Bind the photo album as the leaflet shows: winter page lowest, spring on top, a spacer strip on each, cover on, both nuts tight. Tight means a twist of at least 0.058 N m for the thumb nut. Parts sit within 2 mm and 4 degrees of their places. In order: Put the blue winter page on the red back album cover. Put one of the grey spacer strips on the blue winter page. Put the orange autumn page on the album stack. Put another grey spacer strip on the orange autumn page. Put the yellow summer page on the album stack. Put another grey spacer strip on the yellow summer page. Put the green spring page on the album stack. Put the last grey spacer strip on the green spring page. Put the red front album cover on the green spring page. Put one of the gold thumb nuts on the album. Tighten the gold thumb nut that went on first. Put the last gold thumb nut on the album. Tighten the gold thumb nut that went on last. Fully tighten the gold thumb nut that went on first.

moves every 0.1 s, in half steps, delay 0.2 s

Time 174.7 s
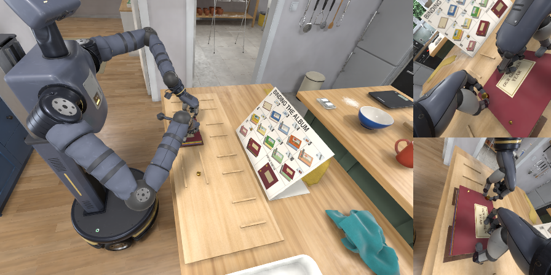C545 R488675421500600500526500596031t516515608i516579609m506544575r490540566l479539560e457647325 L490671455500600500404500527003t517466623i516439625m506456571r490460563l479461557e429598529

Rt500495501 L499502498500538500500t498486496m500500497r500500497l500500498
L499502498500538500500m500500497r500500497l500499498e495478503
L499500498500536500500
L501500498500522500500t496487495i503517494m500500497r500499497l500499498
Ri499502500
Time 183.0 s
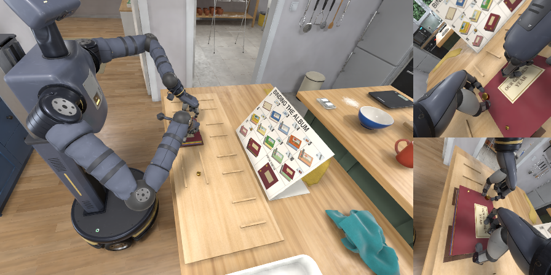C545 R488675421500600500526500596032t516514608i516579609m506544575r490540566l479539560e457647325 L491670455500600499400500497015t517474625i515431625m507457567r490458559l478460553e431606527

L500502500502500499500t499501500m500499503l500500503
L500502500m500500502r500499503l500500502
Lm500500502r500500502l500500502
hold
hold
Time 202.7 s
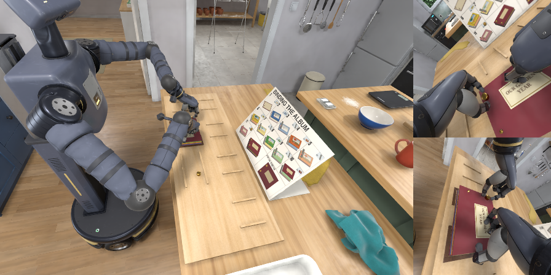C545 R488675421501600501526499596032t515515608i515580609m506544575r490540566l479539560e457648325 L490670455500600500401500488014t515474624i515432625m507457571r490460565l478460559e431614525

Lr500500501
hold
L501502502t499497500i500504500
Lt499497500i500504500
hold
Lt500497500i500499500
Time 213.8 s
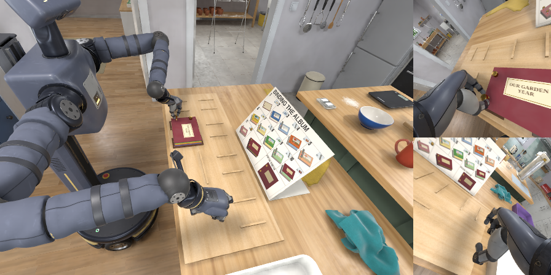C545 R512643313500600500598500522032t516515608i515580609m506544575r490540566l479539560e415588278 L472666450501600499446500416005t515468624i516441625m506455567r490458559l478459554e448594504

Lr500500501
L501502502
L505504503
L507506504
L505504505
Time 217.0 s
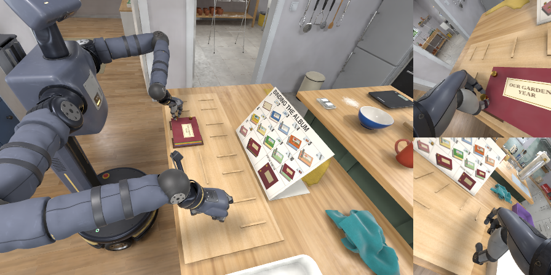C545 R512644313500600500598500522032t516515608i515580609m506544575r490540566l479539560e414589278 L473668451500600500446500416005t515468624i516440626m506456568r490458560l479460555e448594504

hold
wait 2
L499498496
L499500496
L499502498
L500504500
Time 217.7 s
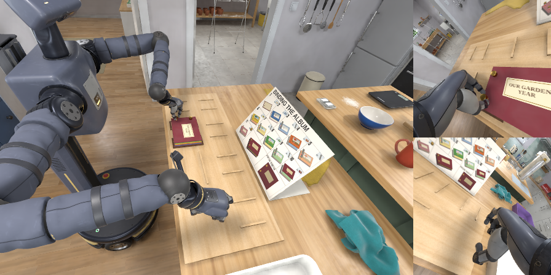C545 R512644313500600500598500522032t516515608i515580609m506544575r490540566l479539560e414589278 L473668450500600500446500416005t515468624i516440626m506456568r490458560l479460555e448595504

L500506500
L500506500
L500506500
L500508500
L500508500
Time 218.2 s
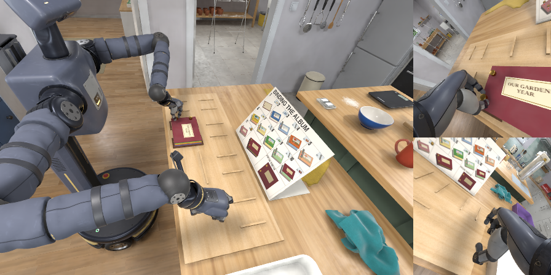C545 R512644313500600500598500522032t516515608i515580609m506544575r490540566l479539560e414589278 L473669450500600500446500416005t515468624i516440626m506456568r490458560l479460555e448596503

hold
L500500500t502495499
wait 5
L498496501
L498494501
hold
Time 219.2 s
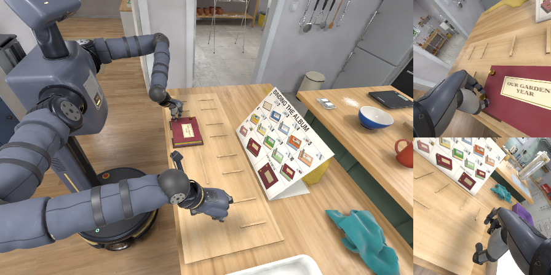C545 R512644313500600500598500522032t516515608i515580609m506544575r490540566l479539560e414589278 L473670450500600500446500416004t516467624i516440626m506456568r490458560l479460555e448596503

Lt499496499
hold
hold
L500500500500504500500t500495499i501505499
L500502500500510500500
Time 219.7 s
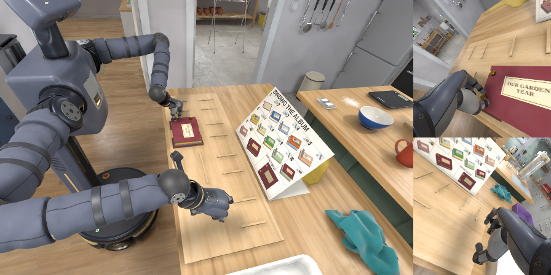C545 R512644313500600500598500522032t516515608i515580609m506544575r490540566l479539560e414589278 L473670450500600500446500416004t515467624i516440626m506456568r490458560l479460555e448596503

L498502501500520500500
L498500501500534500500
L498500499500550500500
L498500499500562500500e477476537
L498500499500570500500
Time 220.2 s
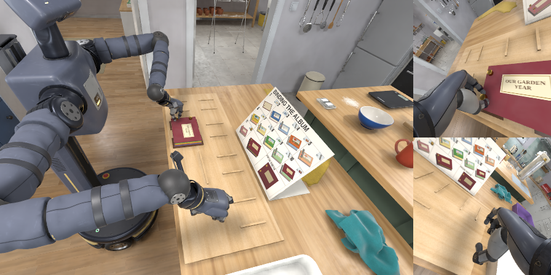C545 R512644313500600500598500522032t516515608i515580609m506544575r490540566l479539560e414589278 L473670450500600500430500428003t515467625i516440626m506456568r490458560l479460555e446594507

L496500499500572500500
L496500501498570501500e457480557
L496498501498564501500
L498498501499542498500
Lt500495498i501507498
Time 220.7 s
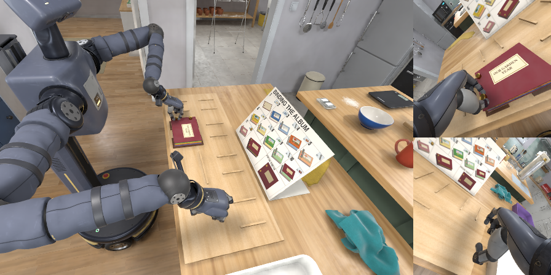C545 R512644313500600500598500522032t516515608i515580609m506544575r490540566l479539560e414589278 L472670450499600500401500483003t516467625i516440626m506456568r490458560l479460555e437588520

Lt500494498m500500499r500500499l500500499
Lt500496499i500505499
Lt500497499i500504499
L499500504t500499500i500501500m500500501r500500501l500500501
L498500509t500501500i500499500m500500501r500500501
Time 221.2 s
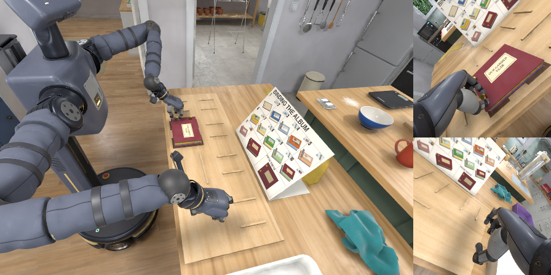C545 R512644313500600500598500522032t516515608i515580609m506544575r490540566l479539560e414589278 L472670450500600500400500496003t516467624i516441626m506456567r490459560l478460554e435588522

Lt500502500i500498500
Lt499503500i500497500
Lt500504500i500496500
Lt499507500i499491499m500500502r500500502l501500501
Lt499505500i499493499l501501503
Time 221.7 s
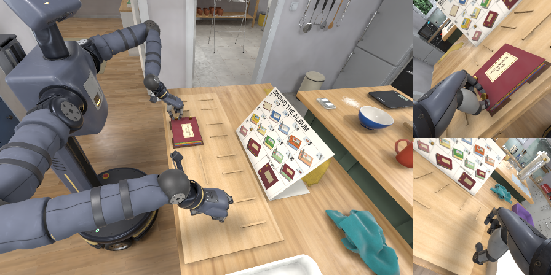C545 R512644313500600500598500522032t516515608i515580609m506544575r490540566l479539560e414589278 L472670451500600500400500496008t516470625i516437626m506456568r490459561l478460555e434588523

Li499496499m500500502
Lm500500502r500500502l500501503
R496502522500496500500 L500500508m500500502r500500502
R489506551500490500500 L498500517m500500502r500500502
R481512584500482500500 L489500520m500500502e485492514
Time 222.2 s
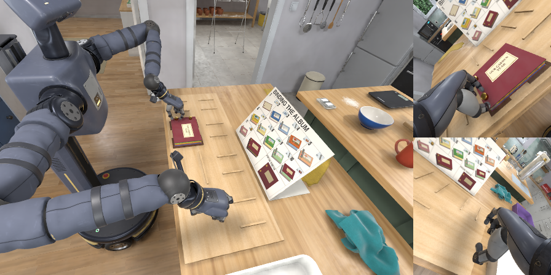C545 R512644313500600500597500522032t516515608i515580609m506544575r490540566l479539560e415590278 L472670451500600500400500496017t515475625i515430625m506457571r490459563l479461558e434588523

R477514608500474500500 L475500513m500500502r500501501
R473518623500466500500 L476498496m500500502r500501501
R472520628500462500500 L490500480501500502500
R473522631500460500500 L500500469r500500501
R474522633500458500500 L501500465
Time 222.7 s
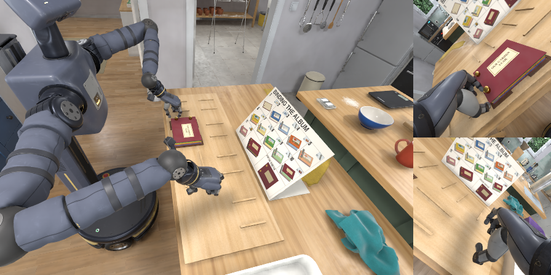C545 R506647339500600500590500544032t516515608i515580609m506544575r490540566l479539560e423606279 L468670453501600500400501496017t515476625i514429625m507457573r490460565l478461559e433588524

R472522634500454500500 L520500474i502506500
R469520632500454500500 L549500489
R470518634502456499500 L548500508e500494500
R470518634502456501500 L523502523i499500500e487492514
R470518634500458500500e571548589 L503500534i499499500e476494527
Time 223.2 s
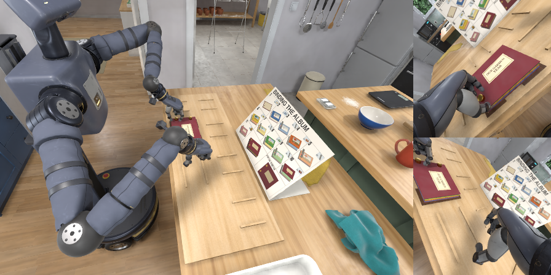C545 R499653371500600499569500573032t516515608i515580609m506544575r490540566l479539560e439627291 L473670447500600501400500496017t515476625i516431626m507457574r490460566l478461559e437589520

R472518634500460500500 L498498538e473498530
R475518631500466500500 L479498530t495495499e476498525
R477518624500470500500 L452500513t497494499e481504522
R482528596502478499500 L452500490t499498500e499508502
R484546562502486499500 L475500476t501500500e515504488
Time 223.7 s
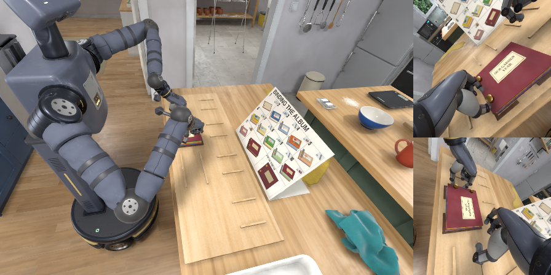C545 R491658410500600499535501594032t516515608i515580609m506544575r490540566l479539560e460641321 L472670455500600500400500496017t515476625i515431626m507457574r490460566l478461559e431588526

R491552529 L495500466t501501500e526500474
R498546507 L502500462e529498469
R499530498 L521500470i501505499
L546498488i501507499
L548498510i501503499
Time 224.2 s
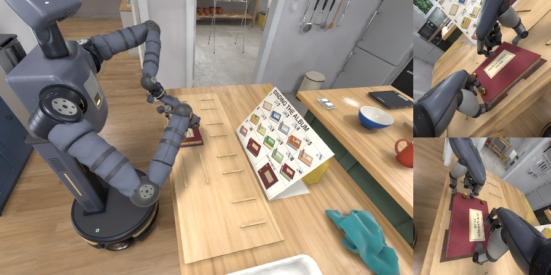C545 R488669422500600499526501597032t516515608i515580609m506544575r490540566l479539560e459647327 L468670448500600500400500496018t515475624i514427626m507457574r490460566l478461559e437588520

L525500524i500501500
L505500534i500499500
L499498535
L479498528t496494499e476494525
L449500512t497494499e482498519
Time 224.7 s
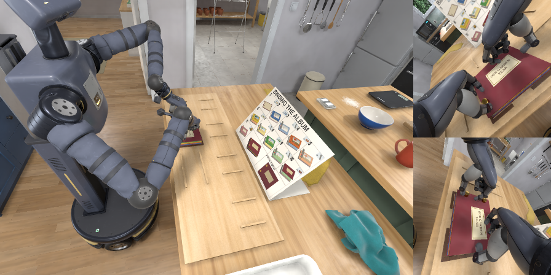C545 R488670421500600500526500596032t516515608i515580609m506544575r490540566l479539560e459647327 L475670452499600500400499496021t518480625i515431625m507457574r490460566l478461559e433588524

L452502490t499498500e501500502
L477500475
L498500468t501501500
L505500465
L522500473i501505500
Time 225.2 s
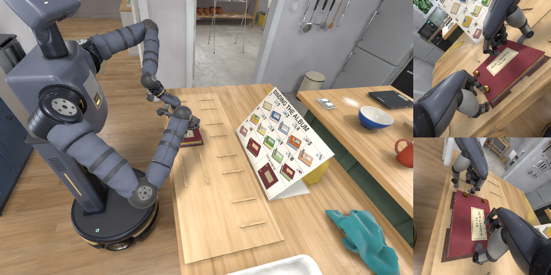C545 R488670422500600500526500596032t516515608i515580609m506544575r490540566l479539560e459647327 L468670452500600501400500495018t514475624i514427626m507457574r490460566l478461559e434588523

L549500489i501506499
L548500508i500503500
L525500522i500501500e489492511
L504498532i500499500
L499498535
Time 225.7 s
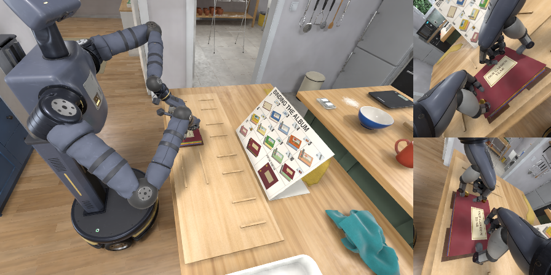C545 R488670421500600500526500596032t516515608i515580609m506544575r490540566l479539560e459647327 L476670449499600500400499496019t517478625i515432625m507457574r490460566l478461559e436588521

L481498528t495493499
L452500513t497493499
L450500491t499497500
L475500476t501500500e518500481
L495500466t501501500
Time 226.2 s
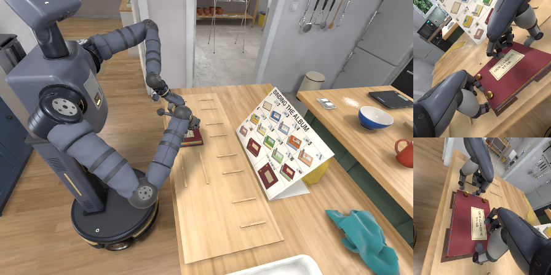C545 R488670422500600500526500596032t516515608i515580609m506544575r490540566l479539560e459647327 L469670454500600500400500496016t514475624i515431625m507457574r490460566l478461559e432589526

L502502462i500502500
L499502471i501506500
hold
L499498498i500504499
hold
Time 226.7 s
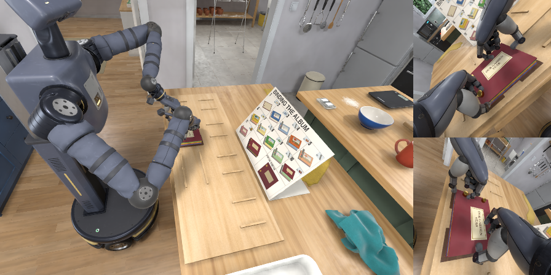C545 R488670421500600500526500596032t516515608i515580609m506544575r490540566l479539560e459647327 L468670447500600500400500496017t515475624i515430626m507457574r490460566l478461559e437589520

hold
L521500501i500501500
L550498501
L548500510i500499500e497492505
L523502525i500499500e486492516
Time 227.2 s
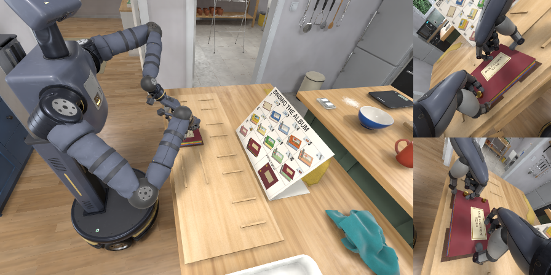C545 R488670421500600500526500596032t516515608i515580609m506544575r490540566l479539560e459647327 L470670447500600501400500496016t515475624i515432625m507457574r490460566l478461559e437589520

L503500534e476496527
L496500538e473498530
L479500530t494495499e475498530
L452500513t496494499e482502519
L452500490t499498500e500506500
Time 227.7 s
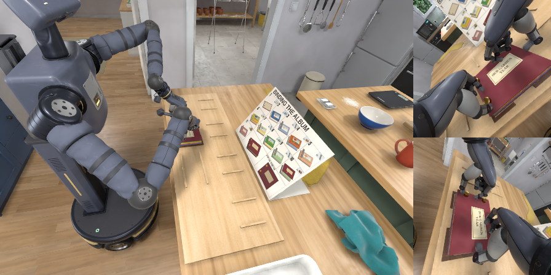C545 R488670421500600500526500596032t516515608i515580609m506544575r490540566l479539560e459647327 L475670454500600500400500496019t516478625i515431625m507457574r490460566l478461559e432588525

L477500475500500500500t501500500e516504483
L498500468
L501500465
L520500474
L549498489i501505500
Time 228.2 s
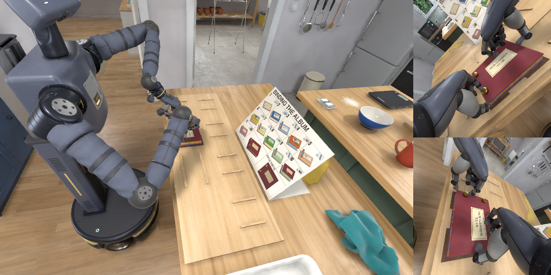C545 R488670422500600500526500596032t516515608i515580609m506544575r490540566l479539560e459647327 L468670451500600500400500496018t515475624i514427626m507457574r490460566l478461559e434589523

L550498507i500502500
L523500523i500501500e487492514
L505498534e476492527
L500498537i500499500e474496528
L479500528t494494500e476498527
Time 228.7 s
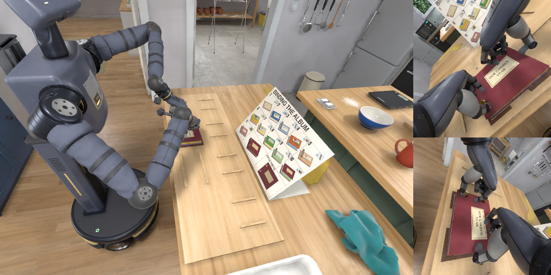C545 R488670421500600500526500596032t516515608i515580609m506544575r490540566l479539560e459647327 L476670450499600500400499496020t519479625i515431625m507457574r490460566l478461559e435588522

L449502512t496492499e484502517
L448500491t499497500
L474498474t501500500
L495498464
L500500463i501503500
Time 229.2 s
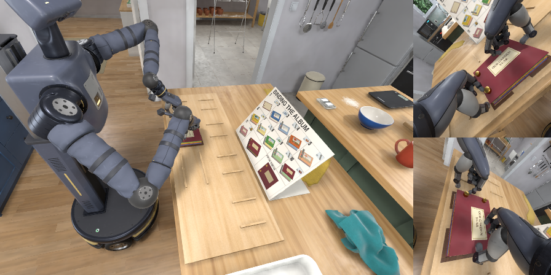C545 R488670422500600500526500596032t516515608i515580609m506544575r490540566l479539560e459647327 L468670454500600500400500496016t514474624i515430625m507457574r490460566l478461559e431589526

L519500472i501507499
L548500487i501508499e514494482
L548500508i500503499
L523500525i499500500
L503500534i500499500
